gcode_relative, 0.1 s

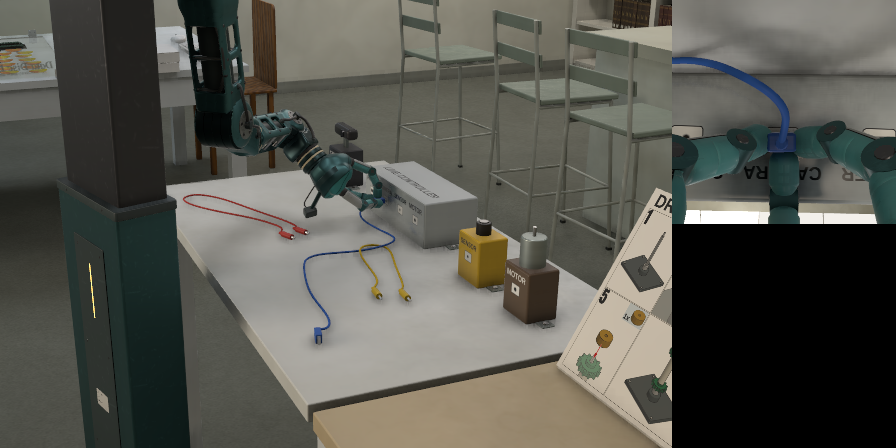R 484 36 910, 82 -25 -52, 50 76 41, 7, tips 0 -17 151, 12 7 150, -4 2 147. Base. Camera -766 -1449 1538, 57 75 -34, 79 -61 0

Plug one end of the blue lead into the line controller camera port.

G91 G1 X1.0 Y-0.3 Z0.1 A0.0 B0.0 C0.0 S0.0
M100 (index) 0.0 -1.0 0.4
